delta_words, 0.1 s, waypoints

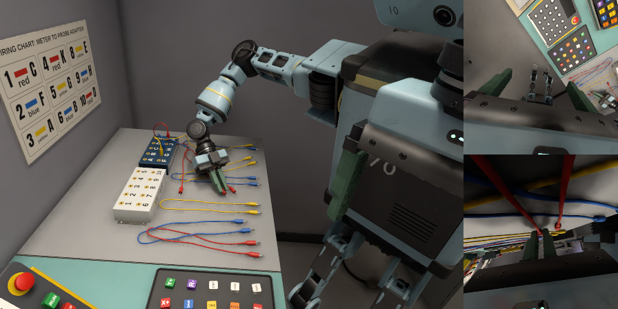R 8 566 698, 44 60 -67, 84 0 54, 11. L 151 171 147, -1 100 0, -63 -1 78, 110. Base. Camera 587, 4 53 85, 100 -7 0

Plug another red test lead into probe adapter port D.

R left 9 up 50 away 6 tipaway 8 ccw 5 tipleft 6 close 11 L up 1 B500500500
